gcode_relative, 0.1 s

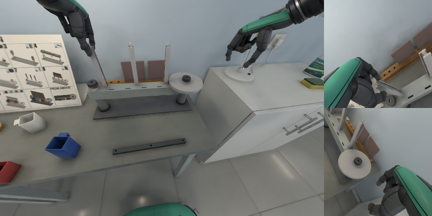R 553 -325 254, 0 0 -100, 83 55 0, 29, tips 15 16 124, 15 77 126, 6 44 74, -10 40 66, -21 39 60. L 613 157 271, 3 3 -100, -100 -2 -3, 16, tips 16 -25 124, 16 -69 125, 7 -44 71, -10 -40 64, -21 -40 56. Base. Head -8 30. Camera 221 -13 404, 67 -12 -74, -13 -99 4

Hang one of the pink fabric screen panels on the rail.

T1 G91 G1 X0.0 Y0.0 Z0.0 A0.0 B0.0 C0.0 S28.9
T2 G91 G1 X0.3 Y-0.1 Z0.5 A0.0 B0.0 C0.0 S17.0
T2 M100 (middle) 0.0 0.3 1.9
T2 M100 (little) 0.0 -0.6 0.9
